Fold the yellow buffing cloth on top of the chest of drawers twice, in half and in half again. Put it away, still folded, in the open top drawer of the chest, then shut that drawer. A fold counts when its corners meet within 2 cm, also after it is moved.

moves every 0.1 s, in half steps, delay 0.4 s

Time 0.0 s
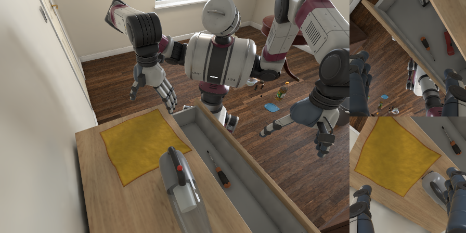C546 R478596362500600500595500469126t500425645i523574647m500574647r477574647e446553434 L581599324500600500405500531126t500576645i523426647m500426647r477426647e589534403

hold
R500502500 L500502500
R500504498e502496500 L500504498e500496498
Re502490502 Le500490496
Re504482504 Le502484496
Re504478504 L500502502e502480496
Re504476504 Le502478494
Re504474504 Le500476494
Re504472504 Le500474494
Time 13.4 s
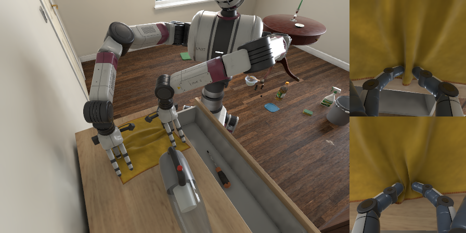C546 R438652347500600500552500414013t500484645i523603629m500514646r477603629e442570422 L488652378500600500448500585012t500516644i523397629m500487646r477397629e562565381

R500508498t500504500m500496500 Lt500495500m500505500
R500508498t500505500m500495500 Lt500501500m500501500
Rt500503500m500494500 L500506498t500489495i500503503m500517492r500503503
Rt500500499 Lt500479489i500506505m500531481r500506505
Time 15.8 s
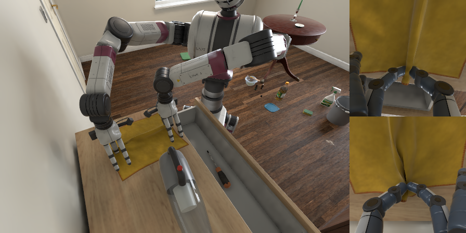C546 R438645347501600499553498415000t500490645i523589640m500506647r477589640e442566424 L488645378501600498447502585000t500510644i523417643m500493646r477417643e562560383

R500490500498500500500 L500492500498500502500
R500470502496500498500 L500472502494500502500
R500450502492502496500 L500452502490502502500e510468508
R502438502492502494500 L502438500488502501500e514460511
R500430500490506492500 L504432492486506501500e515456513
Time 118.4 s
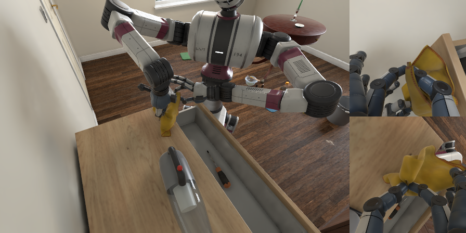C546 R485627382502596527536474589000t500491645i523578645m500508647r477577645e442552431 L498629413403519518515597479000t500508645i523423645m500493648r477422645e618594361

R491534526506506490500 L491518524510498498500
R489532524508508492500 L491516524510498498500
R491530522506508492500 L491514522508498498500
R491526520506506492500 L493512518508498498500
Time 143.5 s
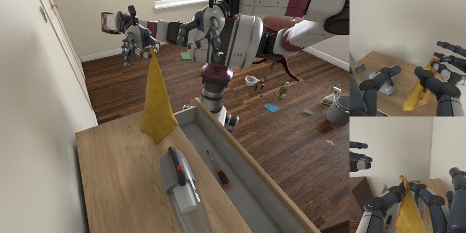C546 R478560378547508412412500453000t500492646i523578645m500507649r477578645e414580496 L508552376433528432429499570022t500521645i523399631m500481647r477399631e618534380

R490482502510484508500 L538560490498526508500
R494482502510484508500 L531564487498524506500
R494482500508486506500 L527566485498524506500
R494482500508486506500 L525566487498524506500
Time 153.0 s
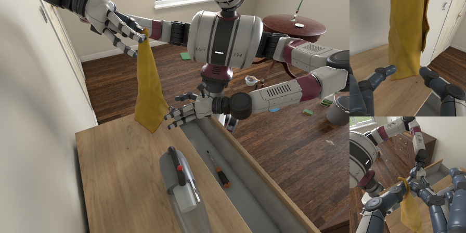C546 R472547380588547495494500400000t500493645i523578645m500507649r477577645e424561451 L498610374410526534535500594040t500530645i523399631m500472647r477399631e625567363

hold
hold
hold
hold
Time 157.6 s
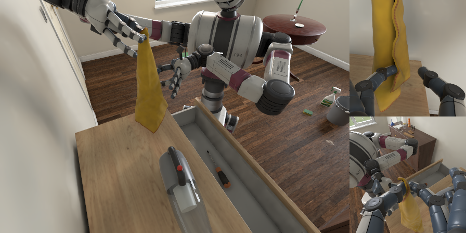C546 R472547380588547495494500400000t500493645i523578645m500507649r477577645e424561451 L480597396414517452451499587035t500527645i523397629m500474647r477398629e583596366

hold
hold
hold
hold
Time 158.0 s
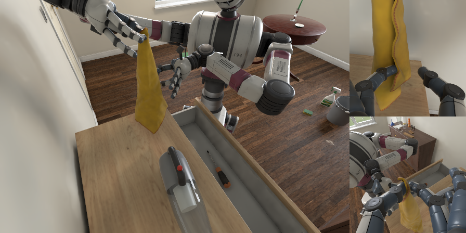C546 R472547380588547495494500400000t500493645i523578645m500507649r477577645e424561451 L480597396414517452451499587035t500527645i523397629m500474647r477398629e583596366

hold
hold
L498510502
L498520502500500498500
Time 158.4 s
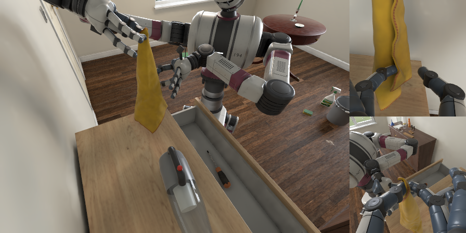C546 R472547380588547495494500400000t500493645i523578645m500507649r477577645e424561451 L480597396414517452451499587035t500527645i523397629m500474647r477398629e583596366

L496526504
L498526506
L498524506
L498522506
L498514504
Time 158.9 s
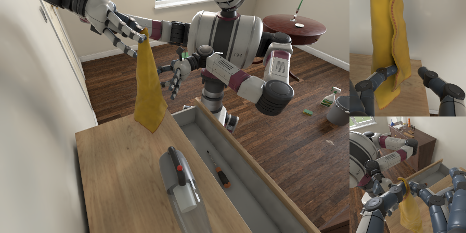C546 R472547380588547495494500400000t500493645i523578645m500507649r477577645e424561451 L479599396414517452451500587035t500527645i523397629m500474647r477398629e583597366

hold
hold
hold
hold
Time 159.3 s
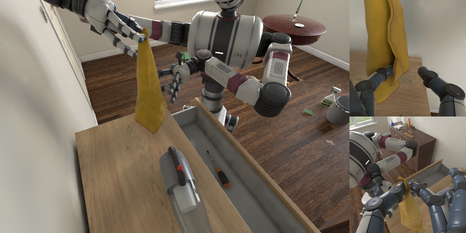C546 R472547380588547495494500400000t500493645i523578645m500507649r477577645e424561451 L479604397414518452451500587035t500527645i523397629m500474647r477398629e582599367

hold
L502500498t500498500m500502500
L502500496t500495500m500505500
L504500494
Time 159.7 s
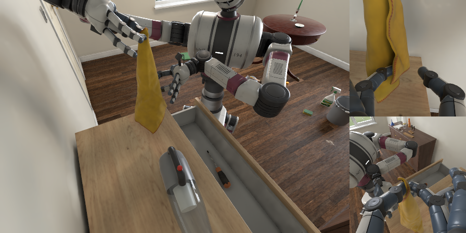C546 R472547380588547495494500400000t500493645i523578645m500507649r477577645e424561451 L479605398414518452451500587035t500527645i523397629m500474647r477398629e582600367

L504500492t500495500m500505500
L504500492t500495500m500505500
L504500492t500495500m500505500
L502500494t500495500m500505500
L502500496t500495500m500505500
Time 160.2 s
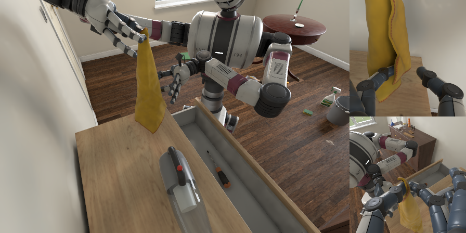C546 R472547380588547495494500400000t500493645i523578645m500507649r477577645e424561451 L479605397414518452451500587028t500524645i523397629m500478647r477398629e583600367

Lt500495500m500505500
Lt500495500m500505500
Lt500495500m500505500
Lt500495500m500505500
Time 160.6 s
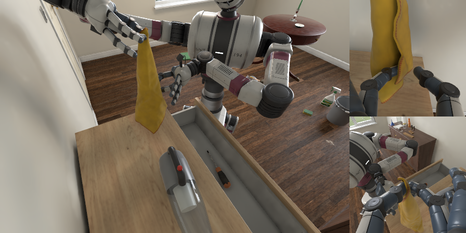C546 R472547380588547495494500400000t500493645i523578645m500507649r477577645e424561451 L480605395414518452451500587016t500518645i523397629m500484647r477398629e585599366

Lt500495500m500505500
Lt500495500m500505500
Lt500495500m500505500
Lt500495500m500506500
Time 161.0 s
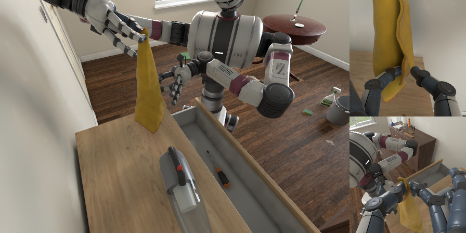C546 R472547380588547495494500400000t500493645i523578645m500507649r477577645e424561451 L480605395414518452451500587006t500513645i523397629m500489647r477398629e585599366

Lt500494499m500508499
Lt500492497i500501501m500512495
Lt500481490i500505504m500528484r500505504
Lt500471483i500506505m500540471r500506505
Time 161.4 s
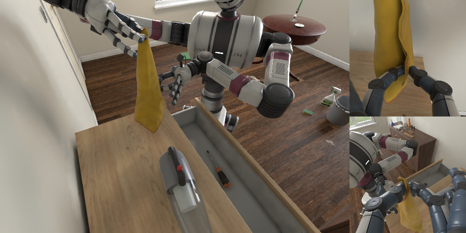C546 R472547380588547495494500400000t500493645i523578645m500507649r477577645e424561451 L480605395414518452451500587000t500509646i523397629m500493648r477398629e585599366

Lt500469481i500506505m500543467r500506505
Li500506505r500506505
Li500506505r500506505
Li500507505r500507505
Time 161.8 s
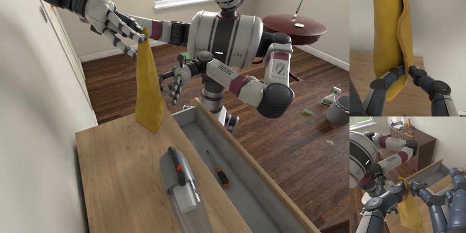C546 R472547380588547495494500400000t500493645i523578645m500507649r477577645e424561451 L480605395414518452451500587000t500509646i523400631m500494648r477400631e585599366

Li500507504r500507504
Li500505503r500504503
Li500506503r500505503
Li500507504
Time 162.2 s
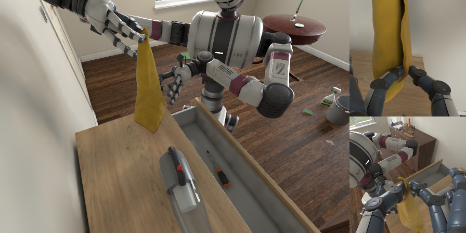C546 R472547380588547495494500400000t500493645i523578645m500507649r477577645e424561451 L480605395414518452451500587000t500509646i523406636m500494648r477406636e585599366

Lr500501501
Li500505502r500501501
Lr500501500
Li500503501r500498498
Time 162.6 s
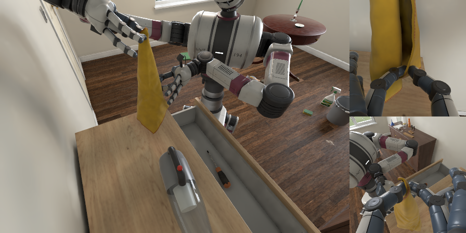C546 R472547380588547495494500400000t500493645i523578645m500507649r477577645e424561451 L480605395414518452451500587000t500508646i523413641m500494648r477412641e585599366

hold
hold
hold
hold
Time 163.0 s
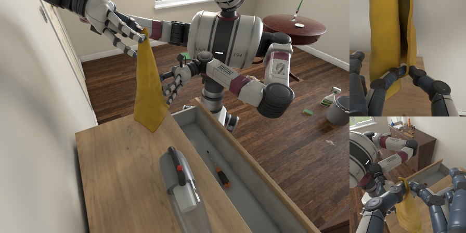C546 R472547380588547495494500400000t500493645i523578645m500507649r477577645e424561451 L480605395414518452451500587000t500508646i523421644m500494648r477415643e585599366

hold
hold
hold
hold
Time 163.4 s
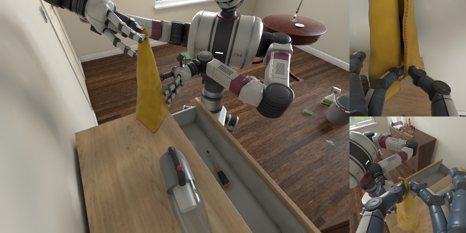C546 R472547380588547495494500400000t500493645i523578645m500507649r477577645e424561451 L480605395414518452451500587000t500508646i523422645m500494648r477417644e585599366

hold
hold
hold
hold
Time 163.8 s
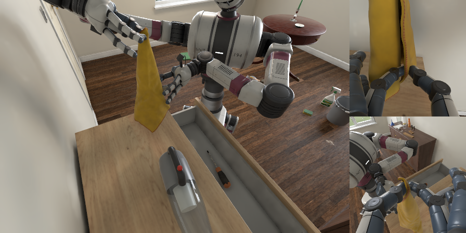C546 R472547380588547495494500400000t500493645i523578645m500507649r477577645e424561451 L480605395414518452451500587000t500509646i523422645m500494648r477417644e585599366

hold
hold
hold
hold
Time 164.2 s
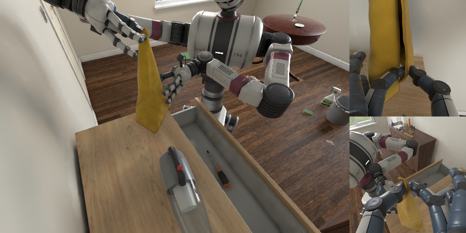C546 R472547380588547495494500400000t500493645i523578645m500507649r477577645e424561451 L480605395414518452451500587000t500508646i523422645m500494648r477417644e585599366

hold
hold
hold
R500500500500502500500 L502498500500500498500
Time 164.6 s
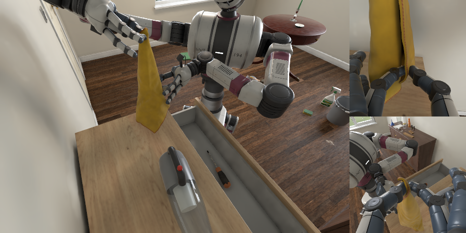C546 R472547380588547495494500400000t500493645i523578645m500507649r477577645e424561451 L480605395414518452451500587000t500508646i523422645m500495648r477417644e585599366

R498502500500508500500 L508482502506498488500
R496506500500516500500 L514462505513498477500
R496506500500522500500 L520444509519500467500e492436500
R494508500500526500500 L524436511522500461500e488428503
R494512500500528500500 L526430507524500459500e486424507
R496514500500528500500 L524430503524500457500e486422511
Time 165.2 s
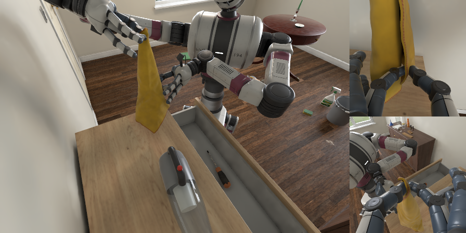C546 R472548380588547493492500400000t500493645i523578645m500507649r477577645e424562452 L481604395415521451450500587000t500508646i523422645m500494648r477417644e584597366

R498512500500526500500 L524428497524500457500e485424515
R498512500500524500500 L524426491524500459500e491416520
R498514500500522500500 L522426489524500461500e503402524
R500514500500522500500 L521428487524500461500e509390532
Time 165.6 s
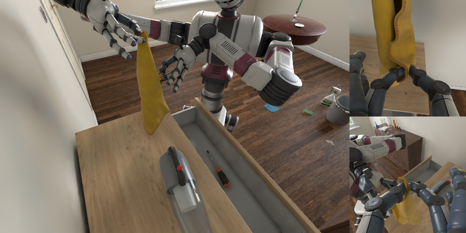C546 R471549380585547477474500403000t500493645i523578645m500507649r477577645e420563461 L486591397425550457450500587000t500509646i523422645m500494648r477417644e582583366

R500514500500522500500 L521426485522500461500e508394540
R500512500500522500500 L521428485522500463500e498404548
R500512498500518500500 L517438487519500469500e492424548
R500510498500514500500 L512452489515498475500e488442544
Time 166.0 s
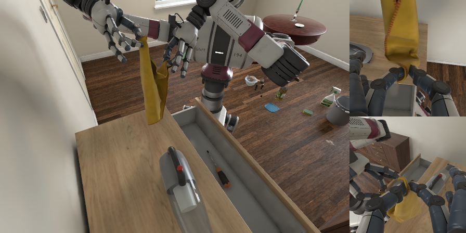C546 R471552379580547462457500410000t500493645i523578645m500507649r477577645e417566469 L491576396444577468450500587000t500509646i523422645m500495647r477417644e581564370

L506474494509498486500e491470526
L502490498502500496500
R500500500
hold
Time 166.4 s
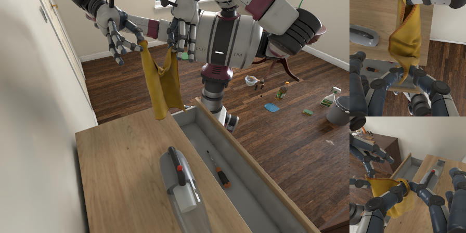C546 R471555379573547450444500417000t500493645i523578645m500507649r477577645e416567476 L496562393467593481451500587000t500509646i523422645m500495647r477417644e581544380

L500502500
hold
hold
hold
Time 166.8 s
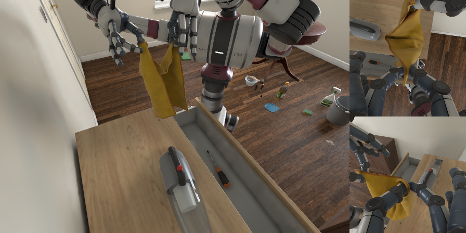C546 R470556379571547448441500419000t500493645i523578645m500507649r477577645e416568477 L497558392473595484450500587000t500509646i523422645m500495647r477417644e580540383

hold
hold
hold
hold
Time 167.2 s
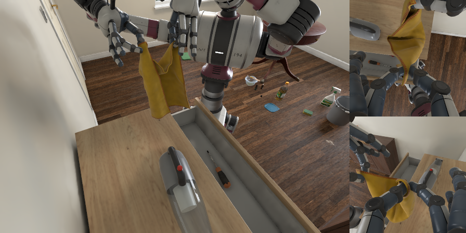C546 R470556379571547448441500419000t500493645i523578645m500507649r477577645e416568477 L497558392473595484450500587000t500509646i523422645m500495647r477417644e580540383

hold
hold
hold
hold
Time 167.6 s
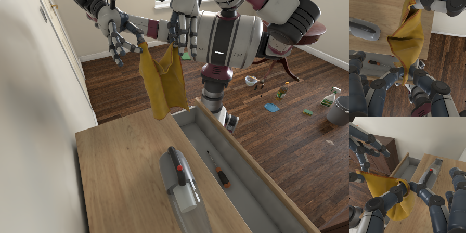C546 R470556379571547448441500419000t500493645i523578645m500507649r477577645e416568477 L497558392473595484450500587000t500509646i523422645m500495647r477417644e580540383

hold
hold
hold
hold
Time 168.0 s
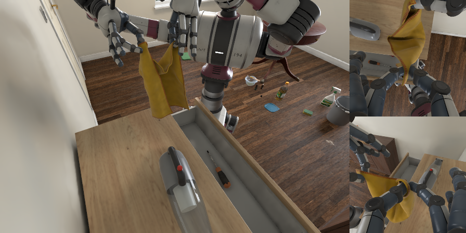C546 R470556379571547448441500419000t500493645i523578645m500507649r477577645e416568477 L497558392473595484450500587000t500509646i523422645m500495647r477417644e580540383

hold
hold
hold
hold
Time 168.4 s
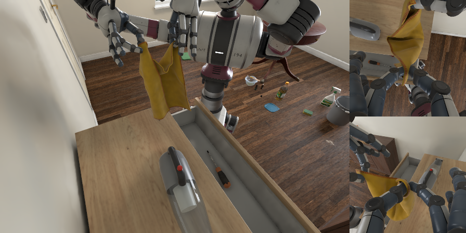C546 R470556379571547448441500419000t500493645i523578645m500507649r477577645e416568477 L497558392473595484450500587000t500509646i523422645m500495647r477417644e580540383

hold
hold
hold
hold
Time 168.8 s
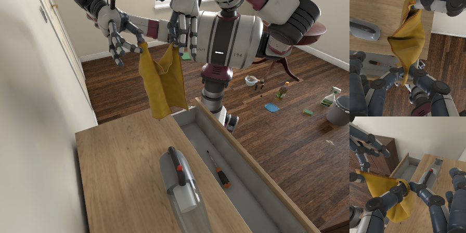C546 R470556379571547448441500419000t500493645i523578645m500507649r477577645e416568477 L497558392473595484450500587000t500509646i523422645m500495647r477417644e580540383

hold
hold
hold
hold
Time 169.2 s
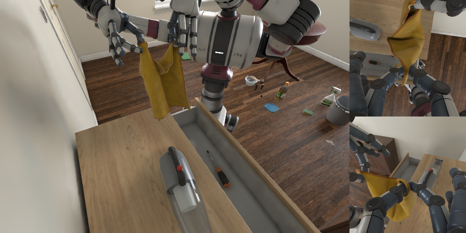C546 R470556379571547448441500419000t500493645i523578645m500507649r477577645e416568477 L497558392473595484450500587000t500509646i523422645m500495647r477417644e580540383

hold
hold
hold
hold
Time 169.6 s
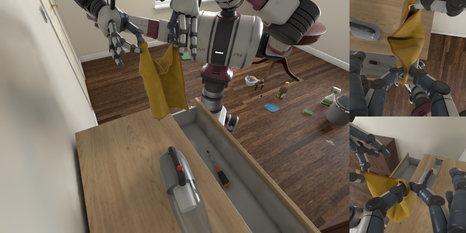C546 R470556379571547448441500419000t500493645i523578645m500507649r477577645e416568477 L497558392473595484450500587000t500509646i523422645m500495647r477417644e580540383

hold
hold
hold
hold
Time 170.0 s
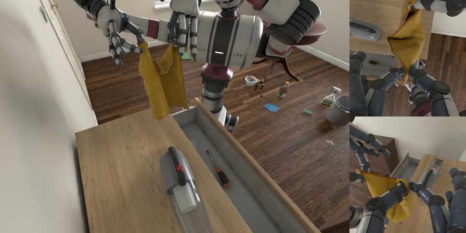C546 R470556379571547448441500419000t500493645i523578645m500507649r477577645e416568477 L497558392473595484450500587000t500509646i523422645m500495647r477417644e580540383

hold
hold
hold
hold
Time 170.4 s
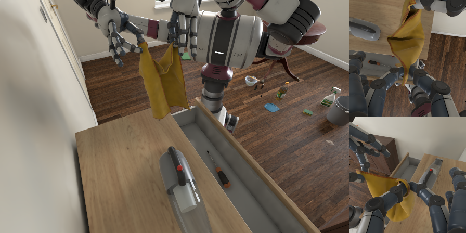C546 R470556379571547448441500419000t500493645i523578645m500507649r477577645e416568477 L497558392473595484450500587000t500509646i523422645m500495647r477417644e580540383

hold
Rt500527483m500455466r500501500
Rt500517489i500506497m500467477r500507497
Rt500496497i500517490m500495492r500514492
Rt500482500i500517489m500516497r500518489
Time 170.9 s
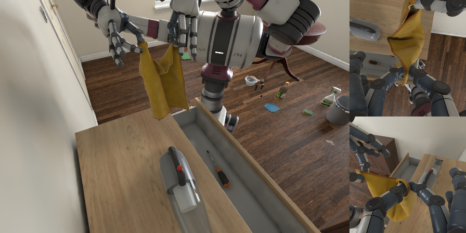C546 R470556379571547448441500419000t500493645i523578645m500507649r477577645e416568477 L497558392473595484450500587000t500509646i523422645m500495647r477417644e580540383

Rt500479501i500513491m500520498r500514491
Rt500481501i500511492m500520501r500510493
Rt500491501m500509501r500508494
Rt500497500i500505496
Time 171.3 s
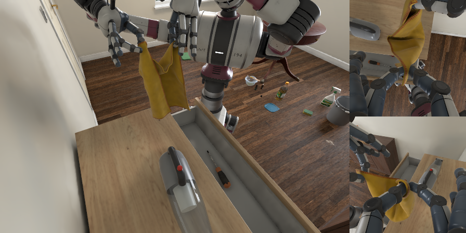C546 R470556379571547448441500419003t500488643i523591638m500509645r477590638e416568477 L497558392473595484450500587000t500509646i523422645m500495647r477417644e580540383

hold
Rm500499500
hold
hold
